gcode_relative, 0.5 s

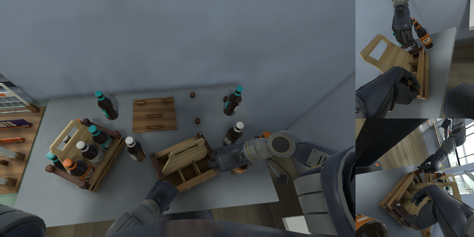R 267 -179 147, 40 11 -91, -36 93 -5, 30, tips 15 24 125, 24 69 125, 6 69 125, -10 40 66, -22 39 60. L 157 15 112, 3 -2 -100, -74 67 -4, 0, tips 7 -42 123, 24 -50 122, 7 -43 71, -10 -41 64, -21 -40 58. Base. Head -6 60. Camera 96 -8 773, 50 -5 -87, -10 -99 0

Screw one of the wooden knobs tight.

T1 G91 G1 X0.0 Y0.0 Z0.0 A0.0 B0.0 C0.0 S30.0
T2 G91 G1 X0.3 Y0.0 Z-0.1 A0.0 B0.0 C0.0 S13.2
T2 M100 (thumb) -0.9 19.0 1.7
T2 M100 (index) 1.2 -17.7 2.9
